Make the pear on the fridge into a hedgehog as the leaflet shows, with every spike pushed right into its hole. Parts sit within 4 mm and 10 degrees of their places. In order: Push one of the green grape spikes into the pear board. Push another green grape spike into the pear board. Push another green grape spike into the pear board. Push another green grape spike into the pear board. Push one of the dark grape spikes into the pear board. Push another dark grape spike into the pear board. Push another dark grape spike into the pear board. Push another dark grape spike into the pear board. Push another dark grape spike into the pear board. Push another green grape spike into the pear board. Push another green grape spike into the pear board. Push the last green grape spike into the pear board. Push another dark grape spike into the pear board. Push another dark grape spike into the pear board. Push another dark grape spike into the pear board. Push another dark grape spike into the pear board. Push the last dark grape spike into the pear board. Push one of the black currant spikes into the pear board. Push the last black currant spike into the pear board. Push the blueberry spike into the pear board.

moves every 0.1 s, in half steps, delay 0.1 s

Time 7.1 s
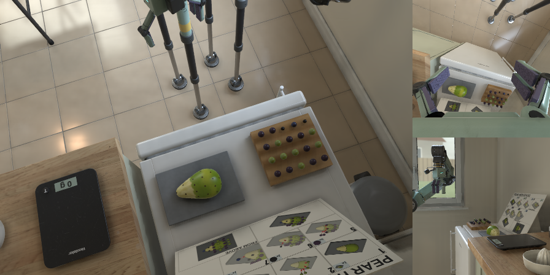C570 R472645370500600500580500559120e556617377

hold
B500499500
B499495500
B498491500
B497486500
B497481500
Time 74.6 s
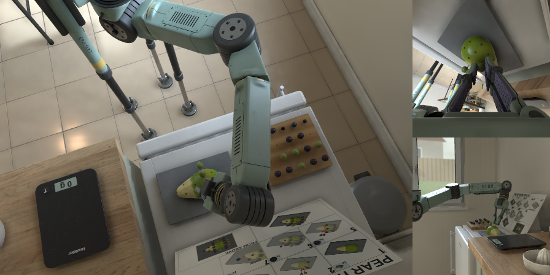C570 R490690285465589528459513410016e509642357

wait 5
R500498500500500500514
R500498500500500500505
hold
hold
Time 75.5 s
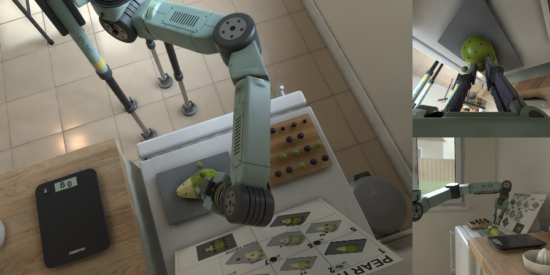C570 R490689285465589528459513410021e509641357

R500500500
R500498498
R502494498
R504488498
R506484496
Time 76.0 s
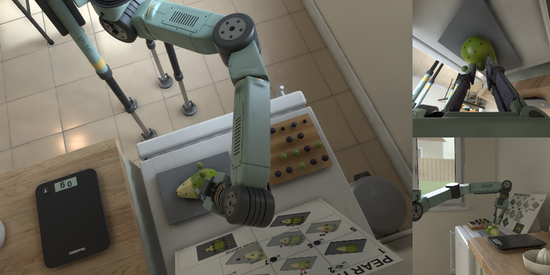C570 R490689284465589528459513410021e509641357

R506482494
R504484494
R504488496
hold
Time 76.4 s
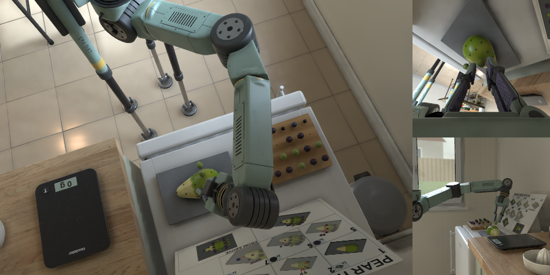C570 R491685283465589528459513410021e508640356

R502498500
hold
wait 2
R504494498498498500504
R512488497498496498500
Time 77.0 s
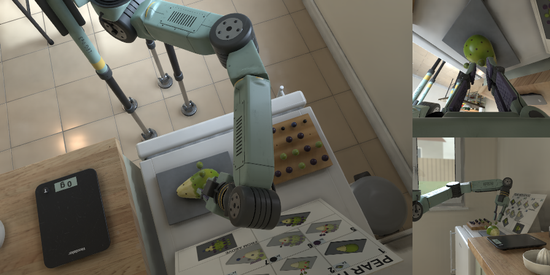C570 R491684283465589528459513410021e507640355

R526484501496490498500
R540484508494486498500
R557484519492482498500
R569486527490480498500
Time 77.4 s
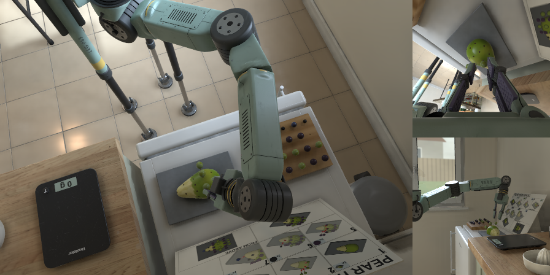C570 R497681284465591523465510407025e509638358

R576490536490480498500
R576494540492480498500
R580498538492480498500
R582502536490480500500
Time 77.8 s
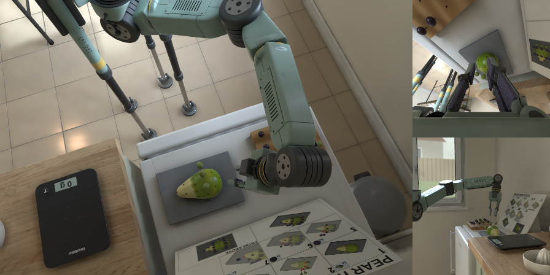C570 R512679291464592512480505402025e514636370

R582504538492482500500
R582506540492482500500
R580510540492482500500
R580514540492482500500
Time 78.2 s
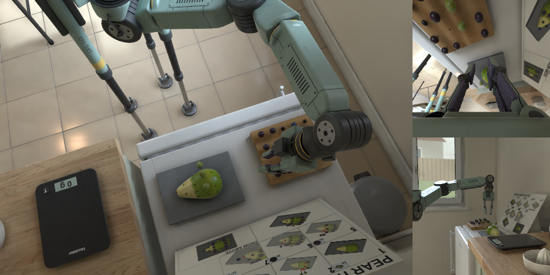C570 R530680299463593500494498400025e517638380

R574514538492482500500
R574514538492480500500
R574518538492480502500
R572522535492480502500
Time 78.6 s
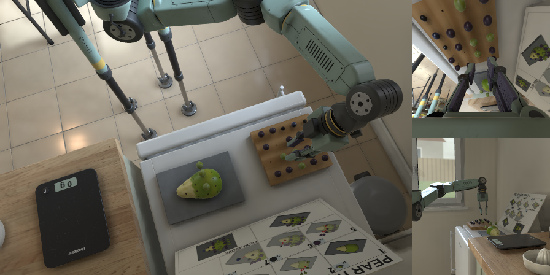C570 R547682308464592489508492401025e520641388

R569526533490480502500
R559528529490480502500
R545532520492482504500
R529534511494486504500
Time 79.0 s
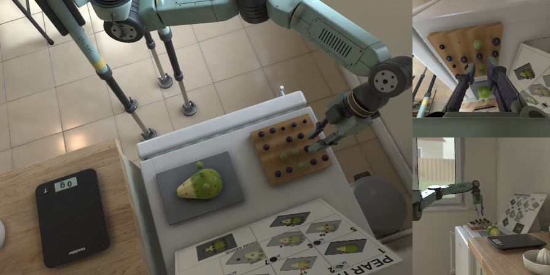C570 R562688315464591477523485404025e522646393

R516536505496490502500
R508532500
R502526500
R500518500
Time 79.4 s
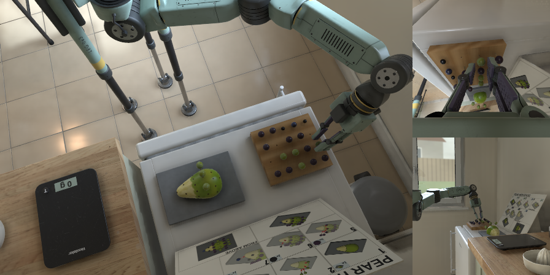C570 R566695316464589472531483407025e523651395

R500510500
hold
hold
hold
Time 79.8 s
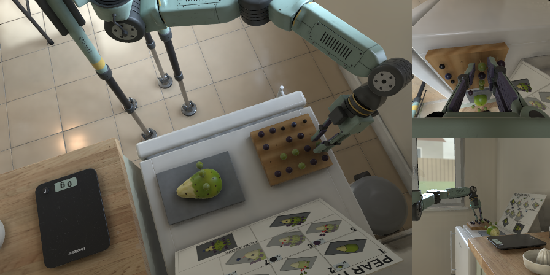C570 R566698316464589472531483406025e523652396

hold
R502502498
R504502498
hold
hold
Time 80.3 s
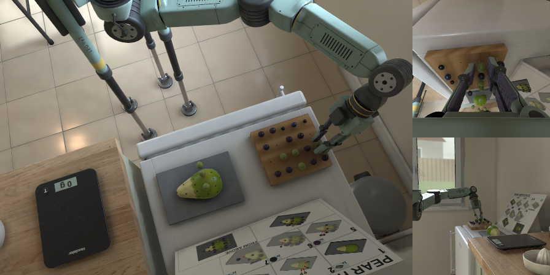C570 R567698316464589472531483406025e523652395

hold
hold
hold
R500500500500500500487
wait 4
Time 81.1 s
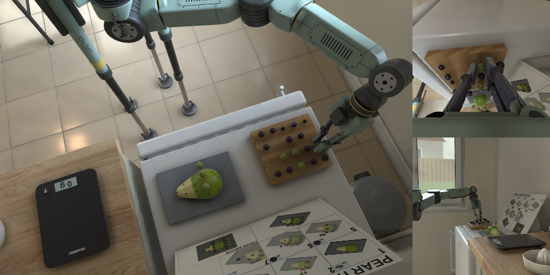C570 R567698316464589472531483406017e523652395

hold
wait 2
R500492500
R500480500
R500464500502500500500
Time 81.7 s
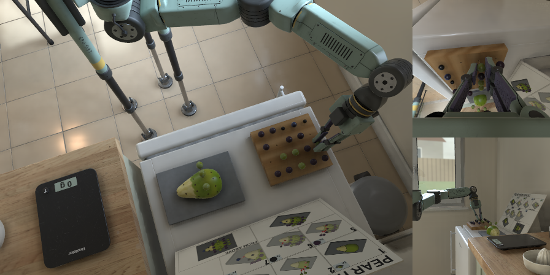C570 R567698316464589472531483406016e523652395

R496452498504498500500
R483452487514490503500
R463458472524484505500
R444468461528480505500
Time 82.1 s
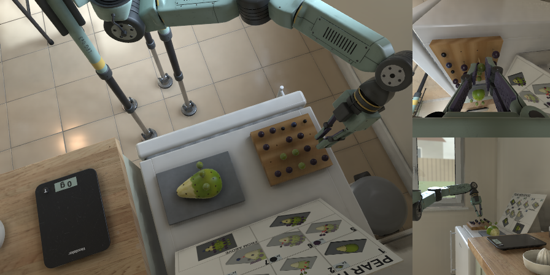C570 R565689315465590474534487407016e522647392

R432480457528480505500
R428486453526480503500
R426490448526482503500
R430494449524482503500
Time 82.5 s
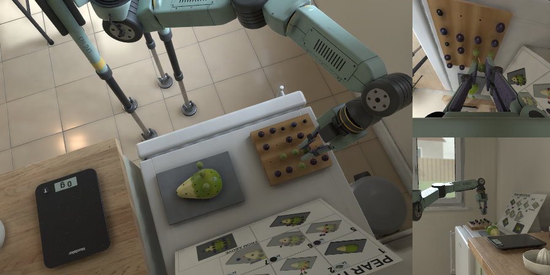C570 R551683306465593488548507413016e519640384

R430496449522482501500
R428498451522482499500
R424500450522482499500
R424502448522482499500
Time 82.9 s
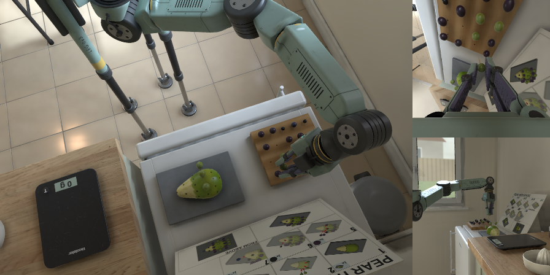C570 R536682295465594500559522423016e515637374

R426506448522484499500
R426510450522484499500
R422514452522482497500
R424514456524480495500
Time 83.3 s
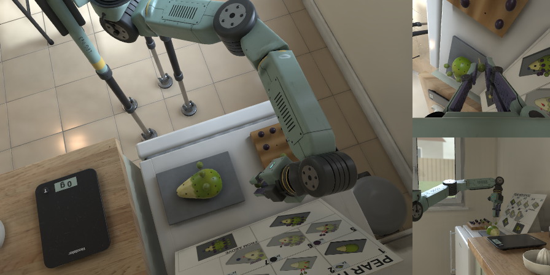C570 R520683284465593511569534435016e509636361

R430510463524482495500
R434512465522482495500
R439516471520484493500
R447518477518486493500
